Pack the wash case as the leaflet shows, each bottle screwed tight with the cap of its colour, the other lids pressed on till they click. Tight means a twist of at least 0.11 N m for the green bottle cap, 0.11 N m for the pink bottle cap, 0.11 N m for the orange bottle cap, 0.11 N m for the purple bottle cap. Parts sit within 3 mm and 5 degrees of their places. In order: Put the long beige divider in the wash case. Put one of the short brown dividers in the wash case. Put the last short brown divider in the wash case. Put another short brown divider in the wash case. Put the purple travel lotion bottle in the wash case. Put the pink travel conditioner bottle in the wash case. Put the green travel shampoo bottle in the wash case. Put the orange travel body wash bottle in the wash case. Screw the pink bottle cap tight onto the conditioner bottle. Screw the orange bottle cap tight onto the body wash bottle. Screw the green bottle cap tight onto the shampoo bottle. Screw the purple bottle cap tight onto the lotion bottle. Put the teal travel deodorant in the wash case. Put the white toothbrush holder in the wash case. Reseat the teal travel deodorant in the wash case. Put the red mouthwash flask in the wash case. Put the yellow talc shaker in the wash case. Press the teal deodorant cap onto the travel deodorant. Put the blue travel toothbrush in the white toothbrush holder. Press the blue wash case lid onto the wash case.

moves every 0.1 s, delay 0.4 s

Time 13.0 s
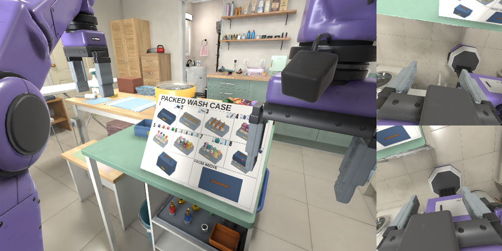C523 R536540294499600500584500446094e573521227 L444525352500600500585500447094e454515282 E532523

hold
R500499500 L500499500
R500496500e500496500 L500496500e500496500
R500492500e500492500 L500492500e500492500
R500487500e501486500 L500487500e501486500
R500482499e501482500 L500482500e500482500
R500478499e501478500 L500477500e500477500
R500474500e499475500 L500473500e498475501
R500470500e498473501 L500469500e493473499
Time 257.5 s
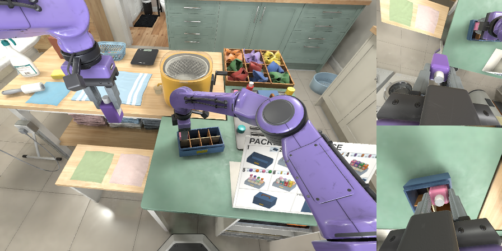C552 R497659360500600501487499599054e553571306 L448583330500600500600500499038e412510256 E500552

R500492499
R500484499
R500472500
R501464500
R503457500500503500500
R506455500499506500500
R509458499499512500500e512475496
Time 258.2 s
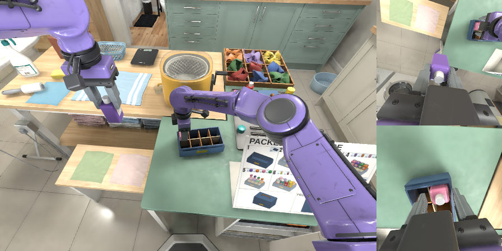C552 R497657359500600501487499599056e553569306 L448583330500600500600500499038e412510256 E500552

R513462498499516500500e514477495
R516466498500519499500e515477494
R518467498500521499500
R518467498500521500500
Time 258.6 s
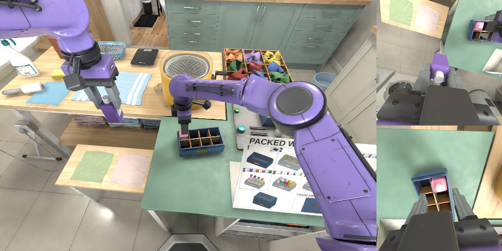C552 R498643360500600501490499599056e556560305 L448583330500600500600500499038e412510256 E500552

R518467497499521500500
R518466497499521500500
R519467497499521500500
R518467498500521500500
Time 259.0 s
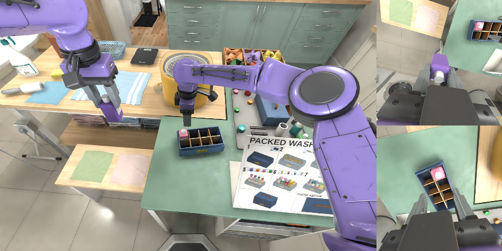C552 R502630359500600501510499599056e561551303 L448582330500600500600500499038e412510256 E500552

R518467498500521500500
R517467498500521499500
R517468498499521500500e509483489 L501500500
R517468498499521500500e509484489 L504502502500503500500
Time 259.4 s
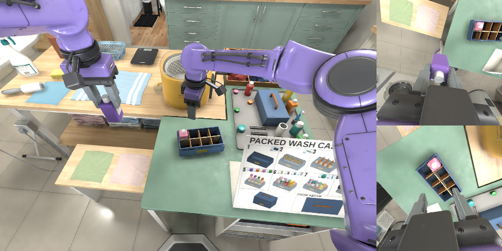C552 R509619358500600501535499594056e565542300 L448582330500600500600500499038e412510256 E500552

R518469496499520500500e510483488 L509504505500506500500
R520471492500520500500e512481485 L516507509500511500500
R523475487500521500500e516480482 L522509511500514500500
R527479481500521499500 L527512514500517500500
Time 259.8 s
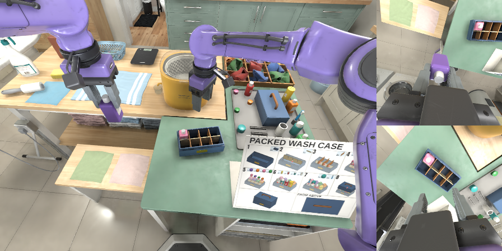C552 R515607357501600501558499582056e569535295 L448582330500600500600500499038e412510256 E500552

R530482477499521500500 L530513515501519500500
R532484474499521500500 L531515516501521500500
R532486472499521500500 L532515516501521499500
R532486471500521499500 L531515517500521500500
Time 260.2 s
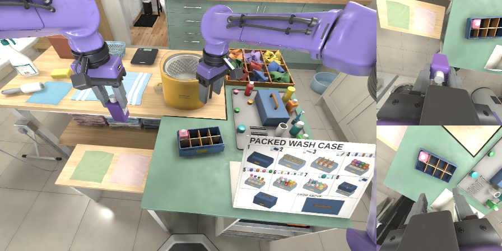C552 R521597355500600500576499565056e573528290 L453584332500600499599500489038e414511261 E500552

R531486471500520499500 L531515517500521500500
R531485471499520500500e524486468 L531515516501522500500
R531485472499520500500e523489468 L531516516501522499500
R530486473499520500500 L531515516501521499500
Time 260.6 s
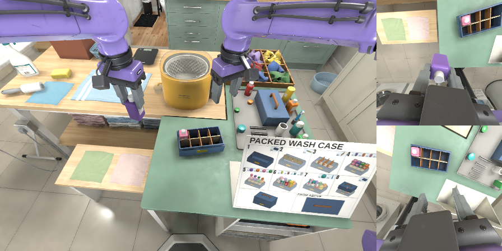C552 R532591347500600500590500544056e581521281 L463589338500600500594500466038e419514270 E500552

R527487475499518500500 L531515517500521499500
R521489480499514500500e515495476 L531514517501521500500
R516492485499511499500e513499483 L531514518501521500500
R510496491e509501491 L532517517501521500500
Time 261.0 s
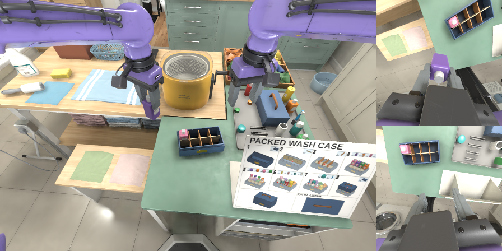C552 R542586337500600500598500521056e590516269 L474595344500600500582500443038e425518279 E500552

L533521517500521500500
L533526515500522499500
R500500500500500500500 L531530514501522499500
L530532514501521499500e522532520
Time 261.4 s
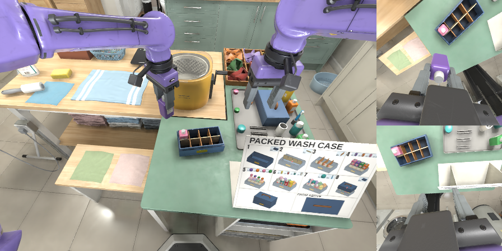C552 R550583330500600500600500502056e595514260 L484600350500600500565500424038e432524288 E500552

L530533514501521500500e524534519
L529535514501521500500
L527536513501520500500
L521538509501514500500
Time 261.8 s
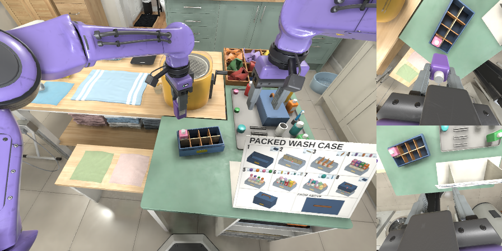C552 R551582328501600499600499499056e596514259 L495608355500600499544499410038e441533295 E500552

L514538505501508500500
L507534503
L502528502
L499517502
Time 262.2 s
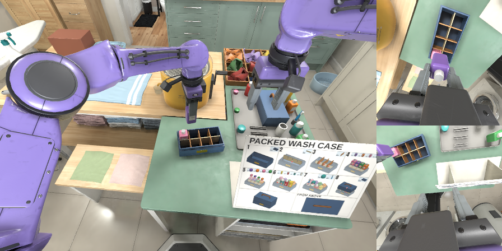C552 R552582328501600500600499499056e597514259 L505621360500600500520500402038e449546301 E500552

hold
hold
hold
L500499499
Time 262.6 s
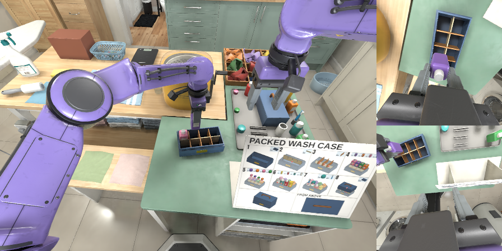C552 R551582328501600500600499499056e597514259 L509633361500600500513500401038e454553303 E500552

hold
L500500500
L500501500
L499502500
L499504499
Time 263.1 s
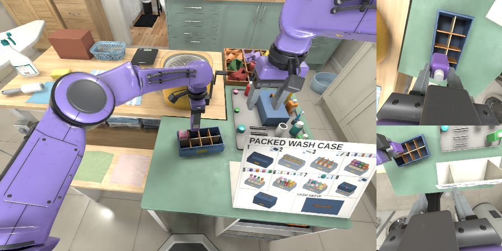C552 R551582328501600500600499499056e597514259 L509635361500600500513501401038e454554303 E500552

L499505499
L500506500
L500506500
L500507500
L500507500
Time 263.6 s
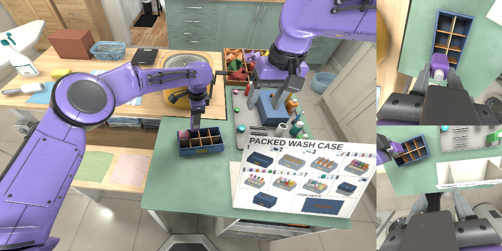C552 R551582328501600500600499499056e597514259 L509635361500600500513501401038e454555303 E500552

L500507500
L500506500
L500506500500500499500
L500506500
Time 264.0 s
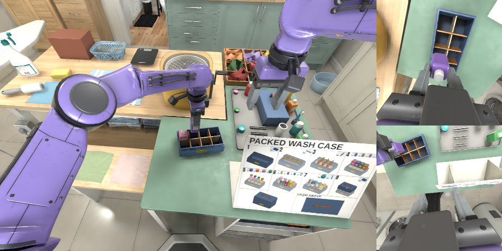C552 R551582328501600500600499499056e597514259 L509638361500600500514501401038e454556303 E500552

L499507500
L499507500
L499507500
L500507500
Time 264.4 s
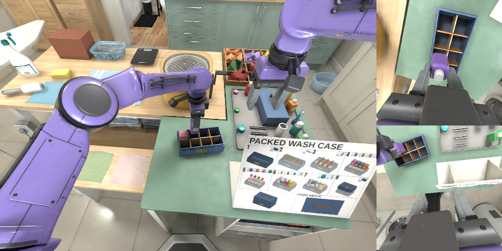C552 R552582328501600500600499499056e597514259 L509640361500600500513500401038e455557304 E500552

L500506500
L500506500
L500506500
L500506499
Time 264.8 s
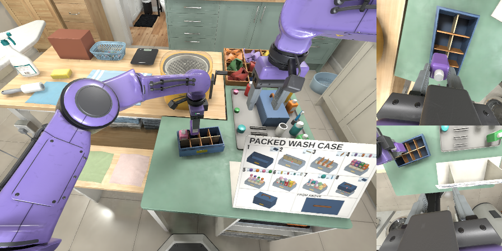C552 R552582328501600500600499499056e597514259 L509643362501600500514500401038e455558304 E500552

L500506499
L500506499
L500507499
L500507499
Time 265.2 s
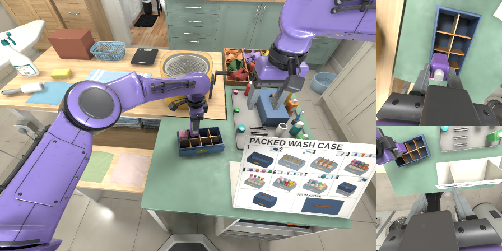C552 R551582328501600500600499499056e597514259 L509645362501600500514500401038e455560304 E500552

L500507500
L500506500
L500506500
L500506500e500508502
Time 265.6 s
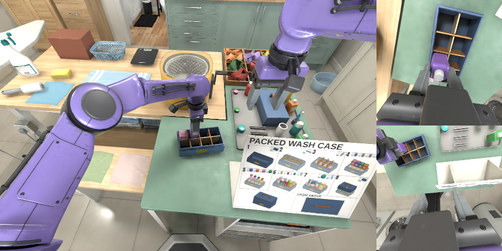C552 R552582328501600500600499499056e597514259 L509648361500600500514500401038e455561304 E500552

L500507500
L500507500
L500507500500500500500
L500507500
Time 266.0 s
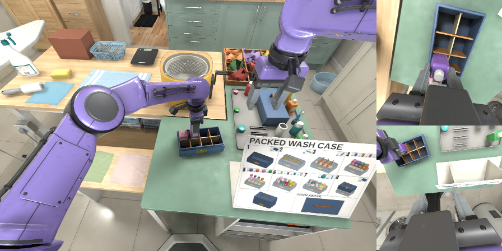C552 R552582328501600500600499499056e597514259 L509650361501600500514500401038e456562304 E500552

L499506499
L499506499
L499506499
L499506500
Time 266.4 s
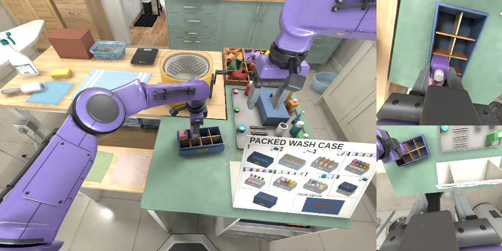C552 R552582328501600500600499499056e597514259 L509652361501600500514500401038e456564305 E500552

L500506500
L500506500
L500507500
L500507500
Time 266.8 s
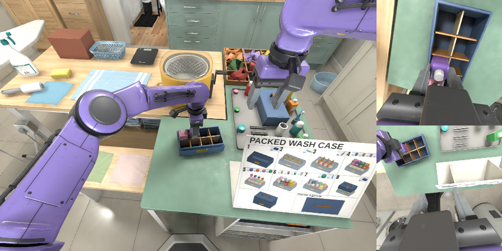C552 R551582328501600500600499499056e596514259 L509654361500600500513500401038e456566305 E500552

L500507500
L500506500
L500505500
L500499500
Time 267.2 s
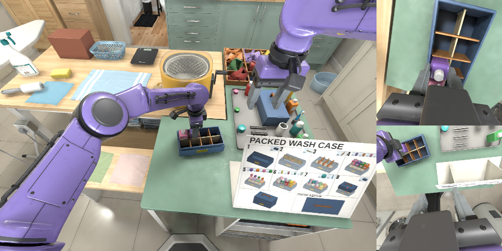C552 R551582328501600500600499499056e596514259 L509657361500600500513500401038e456567305 E500552

hold
hold
hold
hold
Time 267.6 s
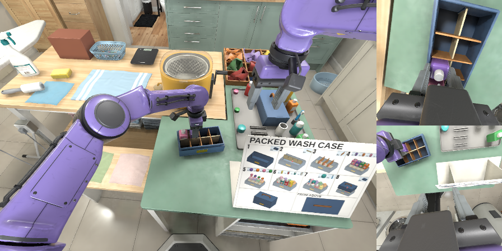C552 R552582329501600500600499499056e597514259 L509658362501600500514500401038e457568305 E500552

hold
L500500500500500500520
hold
hold
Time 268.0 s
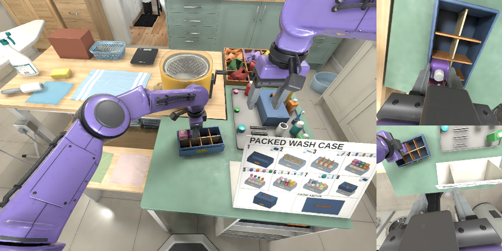C552 R551582328500600500600500499056e596514259 L509658361500600500513500401038e457568305 E500552

hold
L500500499
hold
hold
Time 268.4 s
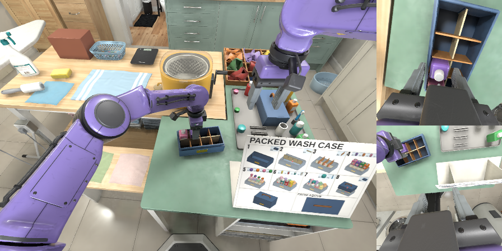C552 R552582328501600500600499499056e597514259 L509658362500600500514500401058e457568305 E500552

hold
L500492500
L500483500
L500471500
L499463500
L497455500500499500500
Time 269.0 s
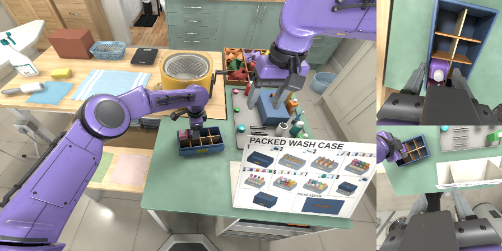C552 R551582328501600500600499499056e596514259 L509658361500600500513500401058e457568305 E500552

L492452498500497500500
L484456494499491500500
L477463488499485500500e474464493
L472469485499481500500e471464491
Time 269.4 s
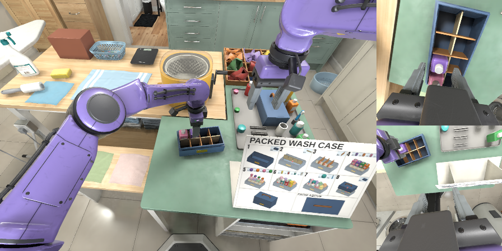C552 R552582328501600500600499499056e596514259 L509650361500600500514500401058e456563305 E500552

L470471483500479500500e470465488
L469472482499479500500e473465485
L469472481499479500500e474467483
L469472482499479500500e475468481
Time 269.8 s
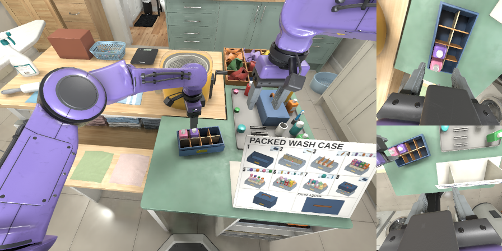C552 R551582328500600500600500499056e596514259 L503634359501600500525500403058e447547302 E500552

L469472482499478501500e476470480
L469471483499478501500
L468472483499478501500
L468472484499479500500
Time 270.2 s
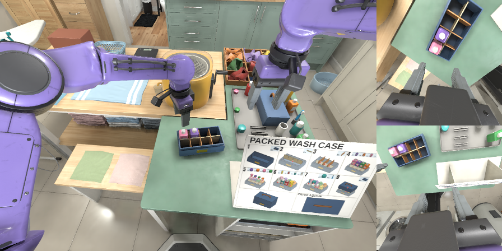C552 R552582328500600500600500499056e597514259 L494625354501600501545500411058e440538298 E500552

L467472483499479500500
L467472483499479500500
L467472483499478500500
L467472483499478500500
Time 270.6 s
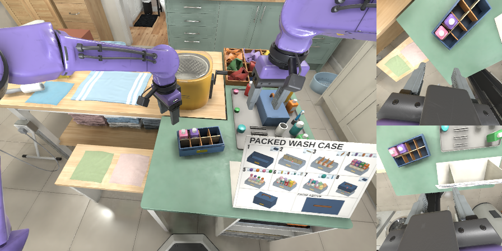C552 R552582328500600500600500499056e597514259 L484615348500600501566500425058e432528290 E500552

L467472483499478501500
L468472483499479501500e483485469
L468473483499479501500e484487469
L468472484500479500500e484489469
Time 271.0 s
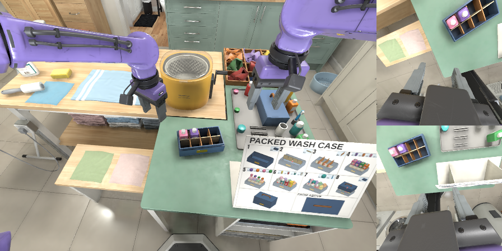C552 R552582328500600500600500499056e597514259 L472606342501600501583500444058e424520281 E500552

L468472484500479500500
L470473485499480500500
L473476485499481500500
L478480488499485501500
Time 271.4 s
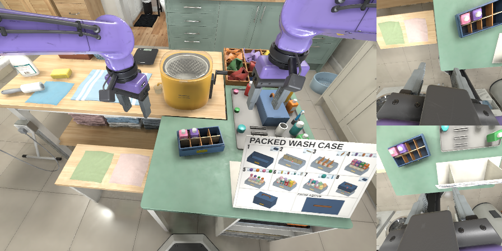C552 R552582328500600500600500499056e597514259 L462596336500600500594500466058e418514270 E500552

L483485492499489501500
L490491495499493501500
L495496498
hold
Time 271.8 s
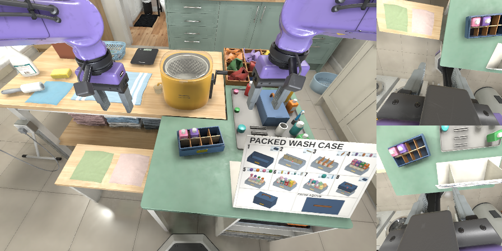C552 R552582328501600500600499499056e597514259 L451587331501600501599499490058e414510259 E500552

L499500500500500500500
L500500500
hold
B500500499
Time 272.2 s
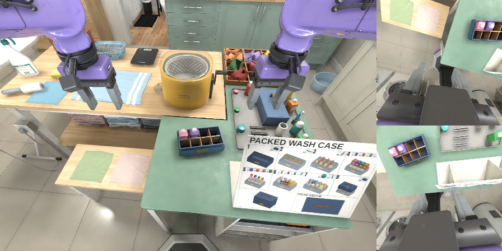C552 R552582328501600500600499499056e597514259 L447583329500600500600500500058e413509254 E500552

B500500496
B500500491
B500500485
B500500480
L501500500 B500500475
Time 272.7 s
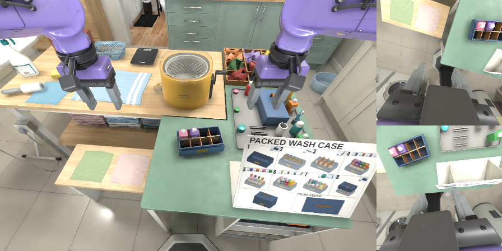C552 R552582328501600500600499499056e597514259 L447583329500600500600500500058e413509254 E500552

B500500471
R501500500 B500500466
B500500461
L501500500 B500500457
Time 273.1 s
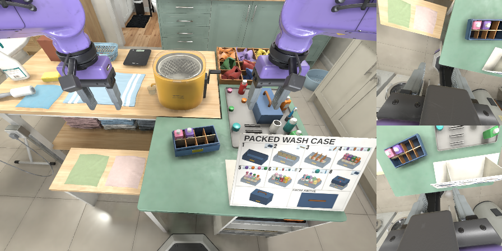C552 R552582328501600500600499499056e596514260 L447583329500600500600500500058e413509253 E500552

R501500499 B500500453
B500500449
B500500444
B500500441
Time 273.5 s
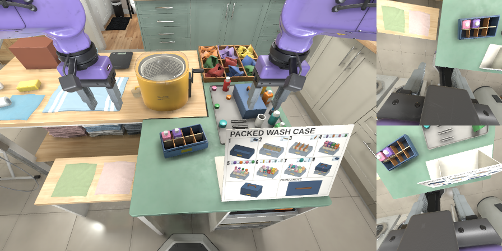C552 R552582328501600500600499499056e596514261 L447583329500600500600500500058e413509253 E500552

B500500437
L501499500 B500500434
B500500430
B500500427
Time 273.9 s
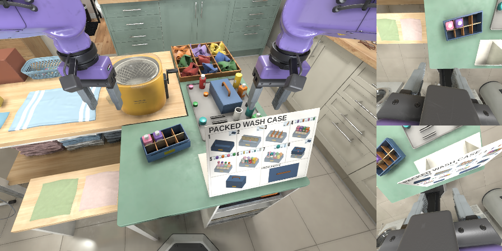C552 R552582328501600500600499499056e596514261 L447583329500600500600500500058e413509252 E500552

B500500424
R501500499 L500500500 B500500422
B500500420
B500500418
